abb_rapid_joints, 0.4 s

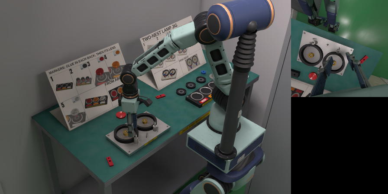R joints -71 17 -26 118 10 49 4, 292 302 986, -3 -2 -100, -58 81 0, 53. Torso joints 372. Base. Camera -610 1094 2055, 58 -56 -60, -69 -72 1
MoveAbsJ [-71.2,17.5,-25.6,117.6,10.1,48.9,3.9], vmax, fine, tool0;
g_MoveTo 52.7;
Set_torso [371.6];
Set_base [0.0,0.0,0.0];

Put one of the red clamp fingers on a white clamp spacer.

MoveAbsJ [-68.5,30.6,-14.4,104.3,10.8,46.8,-17.1], vmax, fine, tool0;
g_MoveTo 67.4;
Set_base [-0.1,0.0,0.0];
